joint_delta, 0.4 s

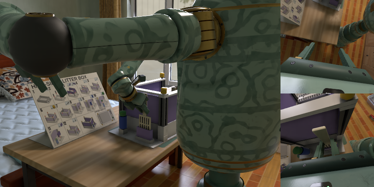R joints 96 1 -127 89 -125 121 -37, 385 -141 932, -12 -70 -70, -99 17 0, 21. L joints 84 72 -72 103 147 -102 -32, 429 307 1106, -4 -50 -87, -100 9 -1, 80. Torso joints 381. Base. Camera -146 788 1265, 49 -84 -23, -86 -51 0

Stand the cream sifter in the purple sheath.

R490496497490497494503479 B500500500
